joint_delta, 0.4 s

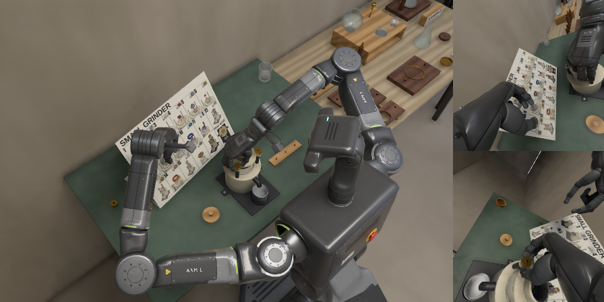R joints 113 28 -94 120 -91 52 -153, 362 47 982, 0 0 -100, 35 94 0, 19, tips 15 30 125, 24 64 126, 6 64 126, -10 40 66, -22 39 59. L joints 109 60 -73 104 103 -79 3, 469 223 1092, 0 0 -100, -70 71 0, 26, tips 16 -27 124, 24 -67 126, 6 -68 125, -10 -40 66, -22 -39 60. Torso joints 229. Base. Camera -160 529 2078, 44 -37 -82, -65 -76 -1

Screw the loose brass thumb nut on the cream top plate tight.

R501501500502499501504481t504533485i497481493m499482491r500500498l501501498 L500500500501500500501501t500500500i500500500m500500500r500499499l500500500 B500500500
